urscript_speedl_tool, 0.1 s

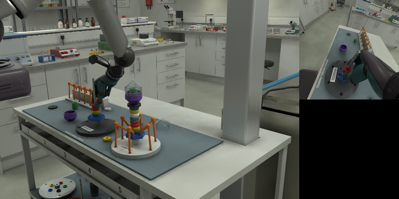R -223 369 1187, -30 94 -17, -47 1 88, 15, tips 16 26 124, 15 68 126, 6 44 67, -10 42 60, -21 40 54. Base. Camera 486, -1 29 96, 100 3 0

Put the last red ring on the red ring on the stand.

speedl(in_tool([0.000, 0.000, 0.000, 0.00, 0.00, 0.00]), a=5)
rq_move(254)
set_thumb([0.000, 0.000, 0.000])
set_index([0.000, 0.000, 0.000])
set_middle([0.000, 0.000, 0.000])
set_ring([0.000, 0.000, 0.000])
set_little([0.000, 0.000, 0.000])
set_base([0.000, 0.000, 0.00])
